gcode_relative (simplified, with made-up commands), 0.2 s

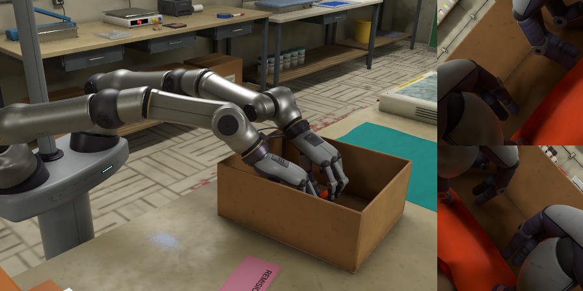R 794 -24 34, 13 -2 -99, 96 27 12, 34, tips 17 26 136, 25 77 138, 6 77 138, -11 31 88. L 831 97 35, 27 3 -96, -89 39 -24, 34, tips 17 -26 136, 25 -76 138, 5 -77 137, -11 -31 88. Camera 1109 -880 608, -46 78 -42, 86 50 0

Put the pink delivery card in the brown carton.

T1 G91 G1 X3.0 Y-0.2 Z3.7 A-0.5 B-1.2 C-0.5 S34.2
T2 G91 G1 X2.3 Y-0.6 Z3.1 A-0.4 B-1.4 C0.0 S34.5
